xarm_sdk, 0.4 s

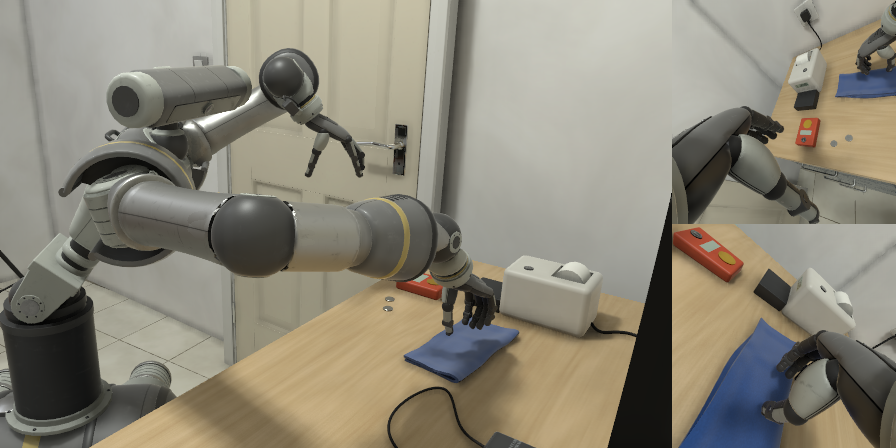R 764 -256 58, 0 0 -100, 85 52 0, 36, tips 12 14 104, 18 62 105, 3 63 105, -10 64 102, -23 65 91. L 584 -3 261, 0 0 -100, -100 0 0, 81, tips 13 10 103, 18 -89 104, 3 -90 105, -11 -90 102, -24 -88 86. Camera 419 -1068 500, 15 94 -30, 99 -15 3
right.set_servo_cartesian([763.7, -256.0, 57.7, 179.9, 0.0, 121.6])
right.set_gripper_position(384)
right.move_thumb(12.5, 13.7, 104.4)
right.move_index(17.9, 62.4, 105.4)
right.move_middle(3.0, 62.9, 105.4)
right.move_ring(-10.3, 63.7, 102.2)
right.move_little(-23.3, 65.5, 91.5)
left.set_servo_cartesian([583.9, -2.6, 261.5, -179.9, 0.0, -90.0])
left.set_gripper_position(850)
left.move_thumb(12.6, 10.3, 103.3)
left.move_index(17.7, -89.0, 104.3)
left.move_middle(3.4, -89.5, 105.2)
left.move_ring(-10.5, -90.1, 102.1)
left.move_little(-23.6, -87.9, 85.7)

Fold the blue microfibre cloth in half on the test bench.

right.set_servo_cartesian([820.4, -223.1, 72.8, 180.1, 0.0, 121.6])
right.set_gripper_position(368)
right.move_thumb(12.6, 15.1, 104.4)
right.move_index(17.6, 62.2, 104.8)
right.move_middle(2.4, 62.3, 104.7)
right.move_ring(-10.1, 62.9, 101.9)
right.move_little(-23.5, 65.0, 91.7)
left.set_servo_cartesian([584.8, -2.6, 260.2, -180.0, 0.0, -90.0])
